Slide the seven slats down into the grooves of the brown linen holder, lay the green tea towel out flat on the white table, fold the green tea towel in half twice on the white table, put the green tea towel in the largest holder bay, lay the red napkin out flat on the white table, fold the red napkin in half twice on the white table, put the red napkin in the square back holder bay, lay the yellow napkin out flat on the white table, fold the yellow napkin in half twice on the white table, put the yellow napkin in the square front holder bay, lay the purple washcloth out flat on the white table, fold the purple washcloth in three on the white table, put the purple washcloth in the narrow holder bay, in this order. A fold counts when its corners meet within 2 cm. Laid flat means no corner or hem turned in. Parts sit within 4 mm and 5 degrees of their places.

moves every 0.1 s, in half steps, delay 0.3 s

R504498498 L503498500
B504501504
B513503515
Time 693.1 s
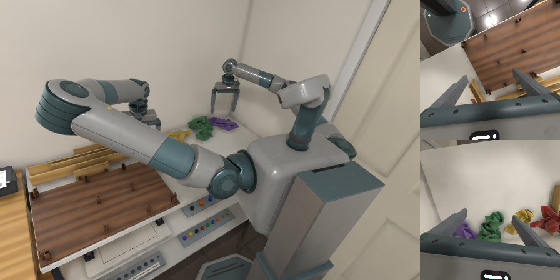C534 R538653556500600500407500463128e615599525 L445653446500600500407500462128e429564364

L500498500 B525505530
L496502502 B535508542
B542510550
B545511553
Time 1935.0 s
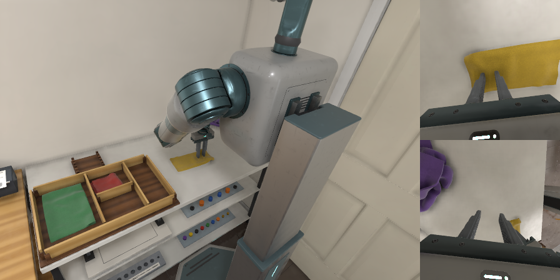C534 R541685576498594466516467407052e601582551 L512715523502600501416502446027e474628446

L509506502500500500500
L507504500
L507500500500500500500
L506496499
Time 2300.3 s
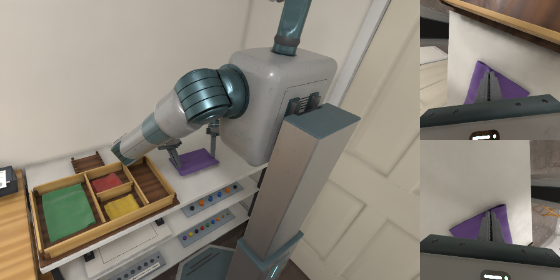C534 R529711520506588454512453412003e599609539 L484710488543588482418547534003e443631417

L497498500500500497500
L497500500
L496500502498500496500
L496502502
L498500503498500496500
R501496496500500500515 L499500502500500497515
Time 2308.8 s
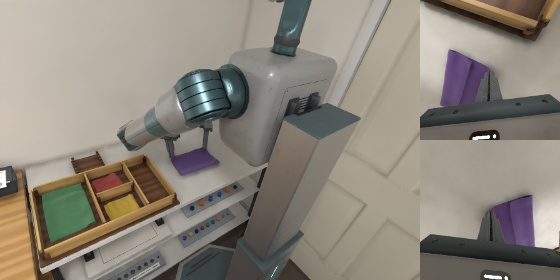C534 R517709538502597477516477404003e591605542 L471709507521597491411522541002e444624430

R501494496502498501500 L501494496502504501500
R503490492503494502500 L502490494503506502500
R506484489508490503500 L504484491505510506500
R507478488510486503500 L507478488507514508500
R508472483512482504500 L508474483507518510500e482488491
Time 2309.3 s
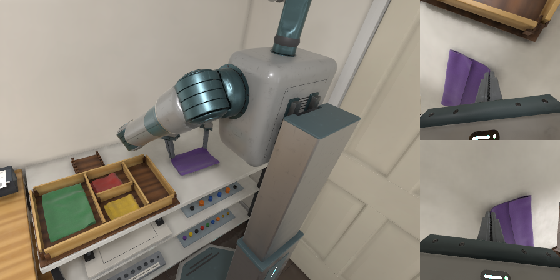C534 R517709538503597476516476404003e591605542 L471709507522597491412523541002e444624430

R508468483514480505500 L508472483509520512500
R512470481514478505500 L510474480509522512500
R513474480514476505500 L511476478509524512500
R515476477512474504500 L512478474507526510500
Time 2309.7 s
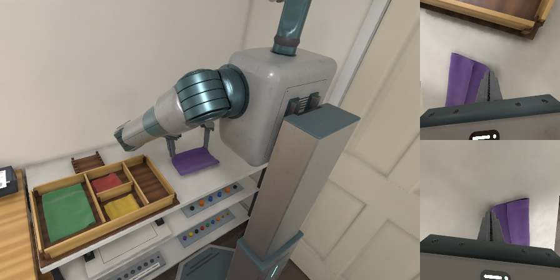C534 R518706536502598481524481405003e593603543 L472706505517598493414518548002e442624428

R515478474512474504500 L514478475507526510500
R515480471513474503500 L516482472507526510500
R516484472515476504500 L516484472509524512500
R516486472514476505500 L517488471509524512500
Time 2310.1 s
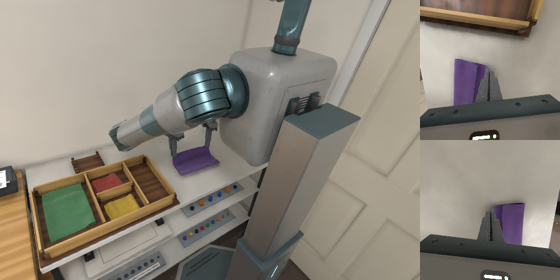C534 R520702534501599489535489407003e597600545 L474702502510599496419510558002e438622425

R517488471515476507500 L519490472510524513500
R517492471515474507500 L517494471512526511500
R517496471517474508500 L517496471512526511500
R518498473516474509500e521498499 L517500471514526511500
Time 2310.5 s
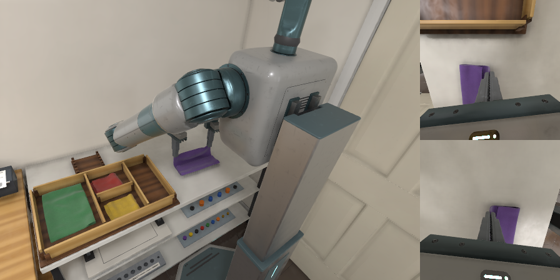C534 R523698529499600497550498413003e600598545 L477699498502600500429501571002e436622423

R519502472516474512500e527500498 L517502471516528512500
R519504472515472514500 L517504471517528511500
R517506471515472514500 L516504472517528511500
R516506472513470515500 L516506472518528509500
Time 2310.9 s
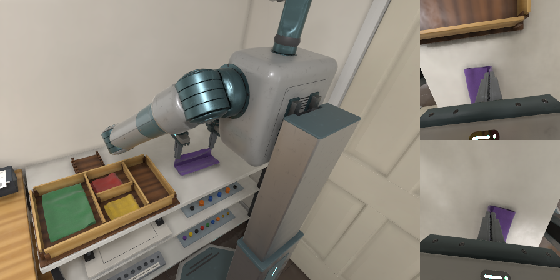C534 R526698525494600506562508422002e604598545 L480699493495600507441491580002e434623419

R515508474515472517500 L515508474520528510500
R513510477515472519500 L514510475521528509500
R513512477515472519500 L513512477524528508500
R511512478514472521500 L511512478525528507500
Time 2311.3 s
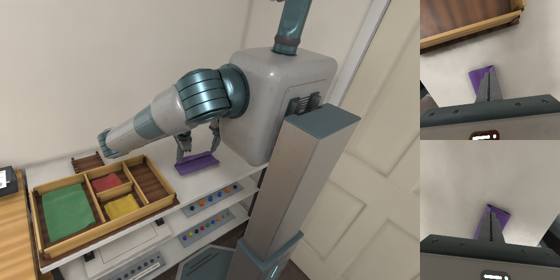C534 R528699521486598512571518432002e610599544 L482699490491598517454481587002e432624414

R513512480513472523500 L513514480525528507500
R513514480515472524500 L513514480526528505500
R512514481513474525500 L512516481528526506500
R509516482513476525500 L511516483528524503500
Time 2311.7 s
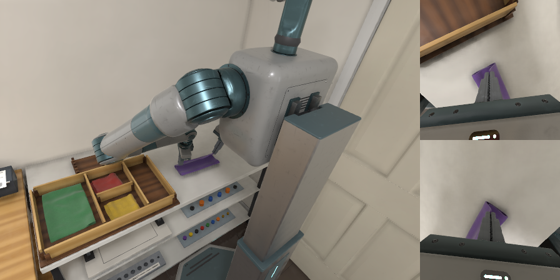C534 R531701517472594517579533449002e618602541 L485702486490594532472466590002e430625406

R508514483512478524500 L508516483528522503500
R505512486510482520500 L507512488523518503500
R504508491506488515500 L504508488516514502500
R502504494504492511500 L503504492
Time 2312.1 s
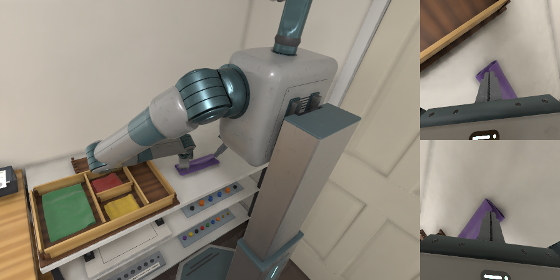C534 R532703514456588518580548464002e627604538 L487705483493588548487452587002e428627397

L501500496504504501500
hold
R500498497500500500500
hold
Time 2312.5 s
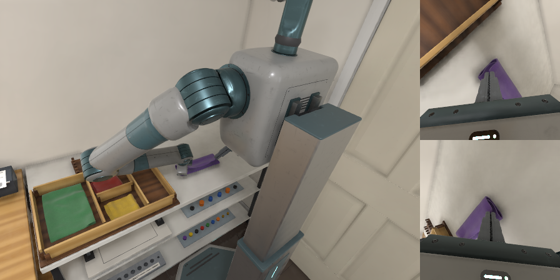C534 R533705512447583518578556473002e633606534 L488706481496582556494443582002e427628390

hold
hold
hold
hold
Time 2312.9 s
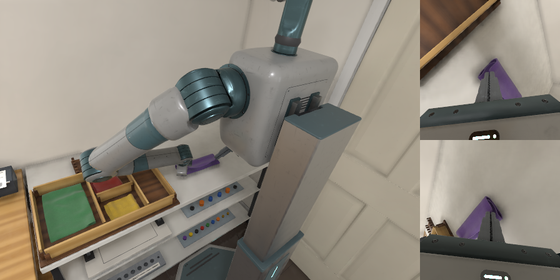C534 R533705512445582518578558474002e634606534 L488706481497582557495442582002e427628390

L500500500
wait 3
R501498498
R502498497502500501500 L501498498503500500500
R502500497502498504500 L502498497506500499500
R504502495 L502500494507502500500
R504502495504498505500 L503500492509502502500
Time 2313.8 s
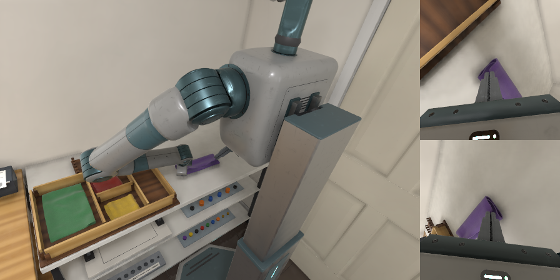C534 R533705512446582518578557474002e634606534 L488707481497582557495442582002e427628390

R502502494 L504502491509502502500
R502502494504498505500 L504502491510502500500
L503502492
R504500495502498504500 L502502494507500500500
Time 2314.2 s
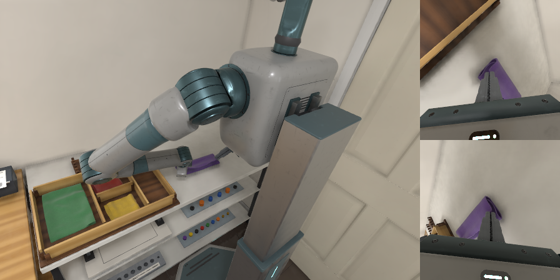C534 R534706512444581518577559475002e635607533 L488707481497580560496440580002e428629388

R502500497 L502500494
hold
hold
hold
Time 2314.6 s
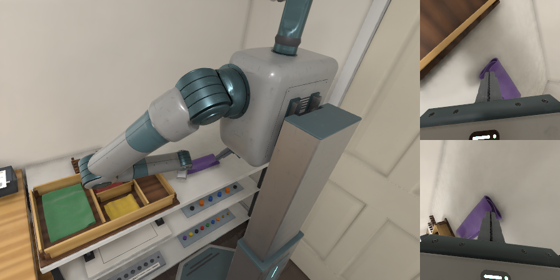C534 R534706511442579518576561476002e637607532 L489707480497577563497436577002e428630384

R498498499 L500498500
R498496499502500501514 L500498500501500498514
R496496499502500501507 L500496503501502498507
R496494499502500501507 L500494503500500500505
R493494500500500500500 L501492506
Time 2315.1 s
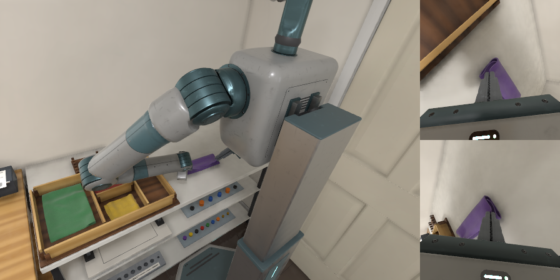C534 R534707511441579518575561477002e637608532 L489707480497577564496436576002e429631384

R493492500500500500505 L501492506502500501509
R496492499 L500492503
R501492498 L501492496
R509490494 L500492487500500500500
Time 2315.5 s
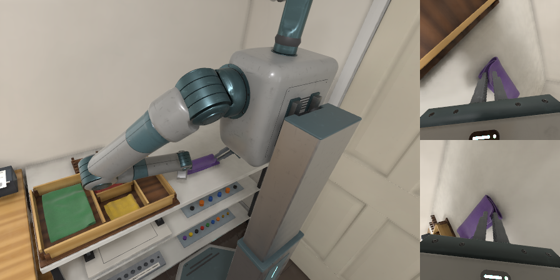C534 R533706512441578519575562477014e637608532 L489707480497576564496436576015e429631384

R517490491 L500492480e491492496
R521490489 L501492476
R524490488 L502490474500500500504
R525490487501502498500 L503490470497500500500
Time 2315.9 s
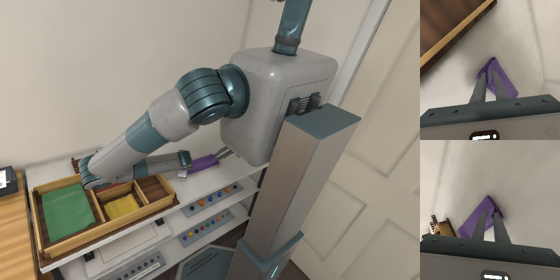C534 R533705512441579519575562477019e637607532 L489706480497576565497435576019e428630384

R525488481501502496500 L504488468494498501497
R524486478503506490500e495496506 L510486467492496501500
R524484475502508484500 L515484467489494502500
R521482473503510480500 L518482466485494503500
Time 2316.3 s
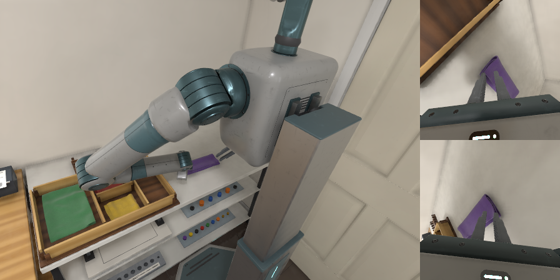C534 R537703510441579519575562477019e640606531 L489704476497576564497435576023e427629382

R521484473503510480500 L517480468485492503500
R515486477503508482500 L514482475485494503500
R513490483503506487500 L512486481489494502500
R508492489
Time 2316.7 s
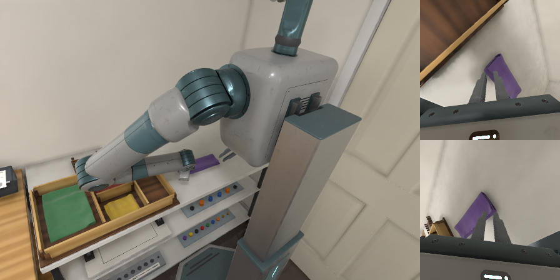C534 R541701506448582522579556474019e639606532 L491702471495580560495440580020e428630382

hold
L501498496
hold
hold
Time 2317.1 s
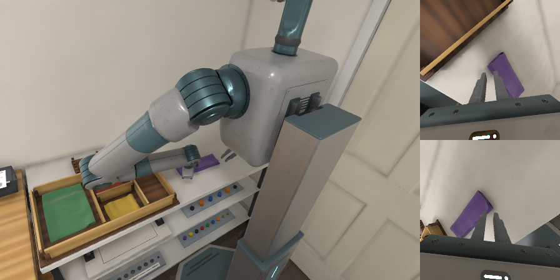C534 R543699504456586525582550472019e636608532 L493700468492584554493446584020e429631385

hold
R497500500497504498500 L499500502496498499503
R493502502494508495496 L496502505492494497495
R487504507489516492500 L492504514485486493500
R483506512484522488496 L490506520480480490490
R481506515479526484500 L489508524475476486500
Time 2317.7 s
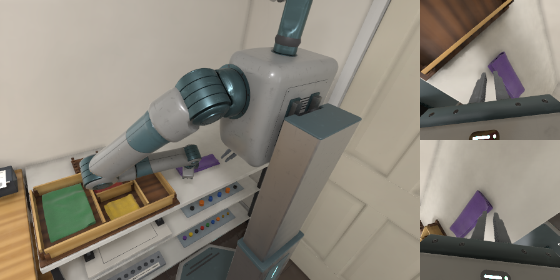C534 R544699503457587525582549471019e635608532 L493700468492585553492447584023e429631385

R479508514476528482500 L488508526473474487497
R479506514476530482500 L488508526471472485500
R479506511476532482497 L489508524471472485500
R482506511476530482500 L490510523471474485500
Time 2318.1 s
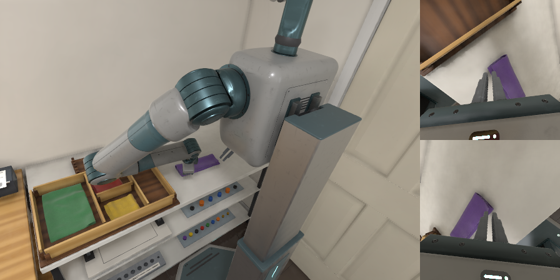C534 R541701505465591522581541459011e630608535 L492701471492590543481456588012e430631391

R481508508479530481500 L491510521473474487500
R484510508481528483500 L495512516474476491500
R486514505483526482500 L497514513476478492503
R491516506486526482500 L497516510478478493503
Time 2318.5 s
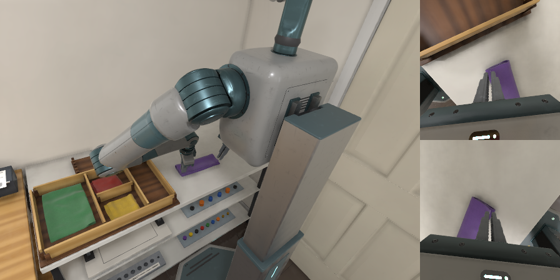C534 R538702508478597514576526440007e621608537 L489703475494596526464474590008e432630400

R490516503486524482503 L497516510479480494496
R493514502488522483503 L498516509481482495500
R494514501490518487500e465502503 L501516506485486496500
R498514499493512492497 L502514501491490498500
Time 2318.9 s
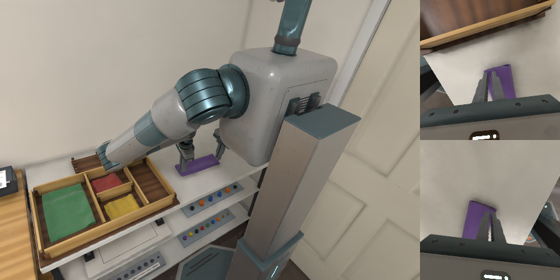C534 R535705510490599506567511426007e614608539 L489705478497599511451489586011e435630407

R501512496 L501512496494494501500
R505512494 L503510492
R506512492 L503508492
R506510492 L503508492500500500500
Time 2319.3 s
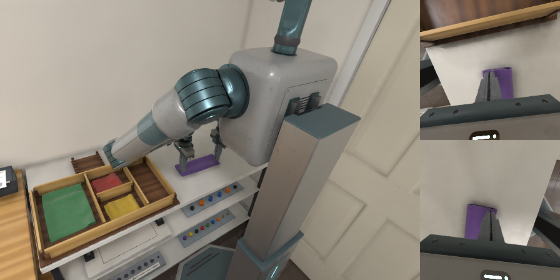C534 R534708510499600501559501419002e608609539 L488708480499600501443499582003e438631411

R505510494 L502508494
R504508495 L502508494
R502506497 L501506496
R502506497 L501504496
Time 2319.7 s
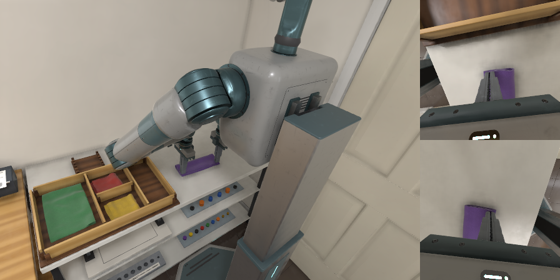C534 R535710509499600500558500418002e608610538 L489710479499600500442499581003e439632411

R502504497 L501504496
R501504496 L501504496
R501504496 L501504496
hold
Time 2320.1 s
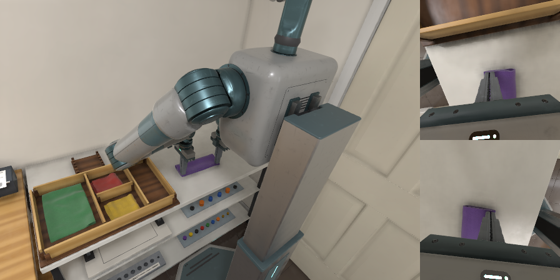C534 R535711509499600500558501418002e608611538 L489711478499600500442499582003e440632411

L502502497
R502498497 L502498497
R502494497 L502494497
R501488498 L501488498
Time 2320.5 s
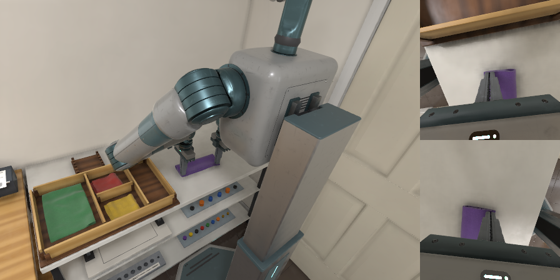C534 R536712509499600500558501418002e608611537 L489712478499600500442499582003e440633410

R500482497501500498505 L501482498
R496478499 L502478501e492488511
R491476498500500500506 L504476505500500500505
R482478497500500500500 L507478513
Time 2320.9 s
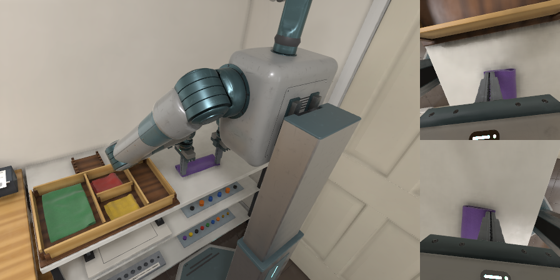C534 R536711509499600500558501418002e609611538 L490711478499600500442499582003e440633410

R474482495500500500503 L511480521500500500505
R466484495 L517484528
R464486495 L518486529
R461486495 L520488530
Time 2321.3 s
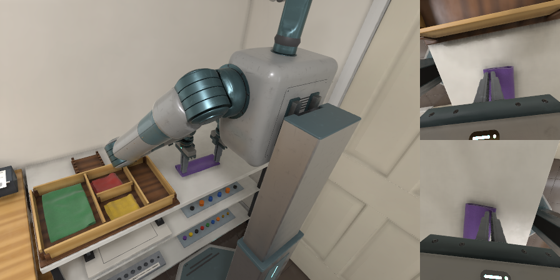C534 R534708509499600500558501418009e608610538 L490708480499600500442499582009e439631412

R462488494500500500503 L518488529500500500503
R468488496 L515490524
R478490496 L511490518
R487494497
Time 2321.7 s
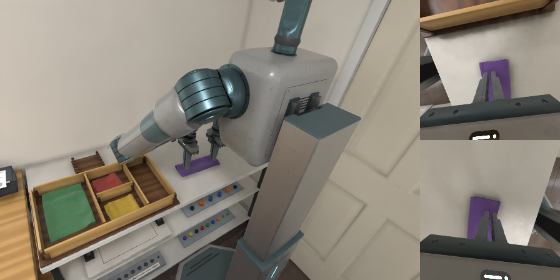C534 R528706508500600500558500418012e603610539 L493706485499600500442500582012e441631417

hold
hold
hold
hold
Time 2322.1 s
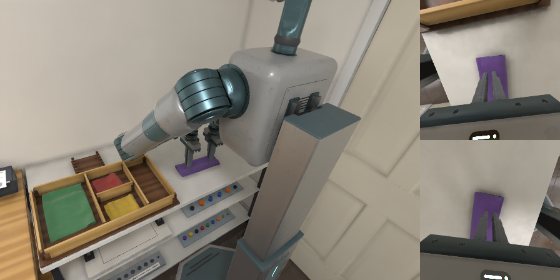C534 R524705508500600500558500418012e599611539 L495705488499600500442500582012e444630421

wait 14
L500500500
R500502500 L498504499
R498506503500502500500 L498506503501502498500
R495510506 L495510504
R492510507500504500500 L494512505
R492512507 L494514505502504501500
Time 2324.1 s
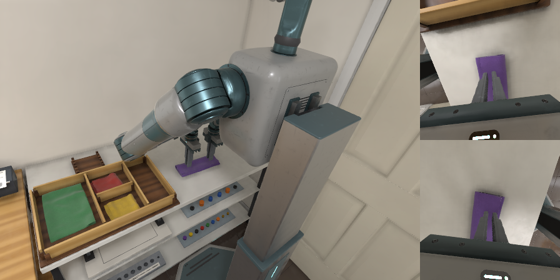C534 R524705508500600500558501418012e598611539 L495705488499600500442500582012e444630421

R494512508 L495514506
R495512506500502500500 L495512506
R496510505 L496512505500502500500
R499510502500502500500 L497512500
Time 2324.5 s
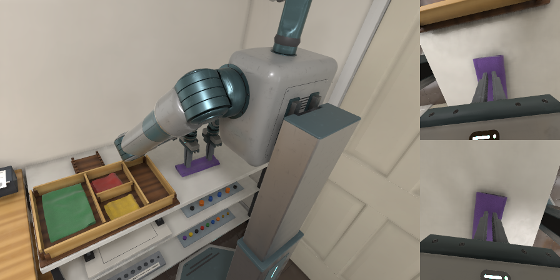C534 R523707509500600500557500417012e598611538 L494707489500600500443500582012e444630421

R499510502 L498512499
R498510499 L501510498
R498510499 L501508498
R500510497 L501508498
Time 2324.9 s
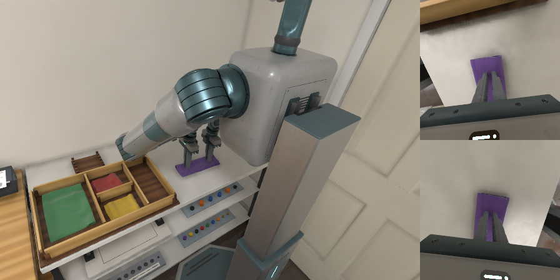C534 R522709510500600500556500417012e597612538 L493709490499600500444499583012e445631422

R501508498 L498508499
R500508497 L498508499
R501506496 L500506497
R502504494 L501504496
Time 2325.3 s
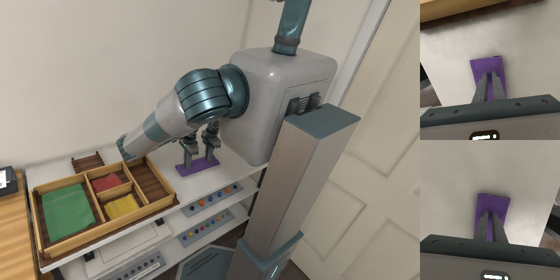C534 R522711511500600500555500417012e597613537 L493712490499600500445499583012e445631421

R504502491 L503504490
R507502485 L504502485
R507502480 L507502480
R510502477 L508502476500498500500
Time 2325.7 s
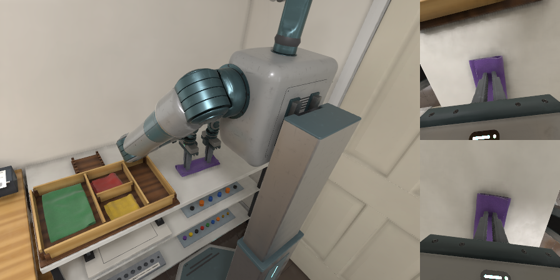C534 R522712510500600500555500417012e597614537 L493712490499600500445499583012e446631421

R510500477500498500500 L511502473
R511500476 L511502473
R510500477 L509502474
R510500480 L510502477
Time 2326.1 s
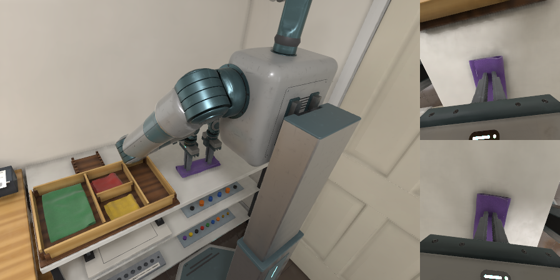C534 R523712508499600500555500417012e597614536 L494712488499600501444499583012e445632420

R508500483 L509502479
R507502485
L504502488
hold
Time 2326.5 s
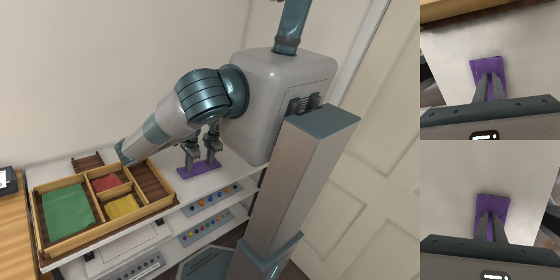C534 R524712505499600500556500417012e598615535 L496712485499600501444499583012e445633417

hold
R502500497
hold
hold
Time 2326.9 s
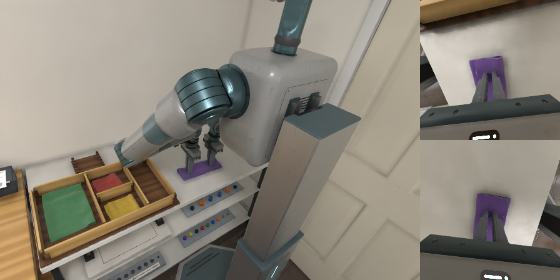C534 R525712504499600500556500417012e598616535 L497712484499600501444499583012e445634417

R503500492e493496502 L502502491
R506500489 L505502486
R509500479498498499500 L510502477498498499500
R513502473 L512502471
R515502467 L515502464
R515500464500498500500 L515502461500498500500
R516500462 L516502459
